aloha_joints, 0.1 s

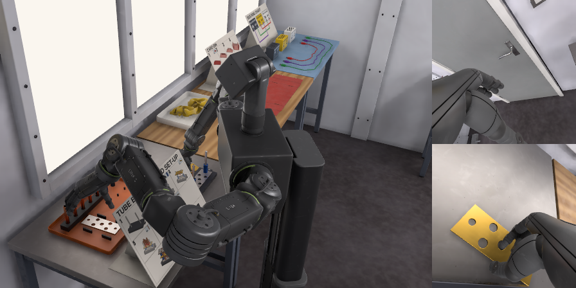R joints 80 101 -142 96 37 -23 97, 197 -574 867, -16 25 -96, 53 -79 -30, 12, tips 13 21 104, 13 57 105, 6 36 62, -9 34 56, -18 33 50. L joints 118 52 -96 119 79 -81 68, 493 165 1298, 0 0 -100, -100 0 0, 81, tips 13 10 103, 18 -89 104, 3 -90 105, -11 -90 102, -24 -88 86. Torso joints 879. Base. Camera 319 1102 2071, -13 -84 -53, -99 12 4
[2.057, 0.910, -1.678, 2.080, 1.370, -1.417, 1.191, 1.00, 0.013, 0.010, 0.103, 0.018, -0.089, 0.104, 0.003, -0.090, 0.105, -0.011, -0.090, 0.102, -0.024, -0.088, 0.086, 1.402, 1.755, -2.487, 1.673, 0.648, -0.396, 1.686, 0.15, 0.013, 0.021, 0.104, 0.013, 0.057, 0.105, 0.006, 0.036, 0.062, -0.009, 0.034, 0.056, -0.018, 0.033, 0.050, 0.879, 0.000, 0.000, 0.000]

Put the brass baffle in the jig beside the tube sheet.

[2.056, 0.909, -1.679, 2.082, 1.368, -1.417, 1.194, 1.00, 0.013, 0.010, 0.103, 0.018, -0.089, 0.104, 0.003, -0.090, 0.105, -0.011, -0.090, 0.102, -0.024, -0.088, 0.086, 1.361, 1.740, -2.476, 1.647, 0.637, -0.362, 1.712, 0.17, 0.013, 0.021, 0.104, 0.013, 0.058, 0.105, 0.006, 0.037, 0.062, -0.009, 0.034, 0.056, -0.018, 0.033, 0.050, 0.880, 0.000, 0.000, 0.000]
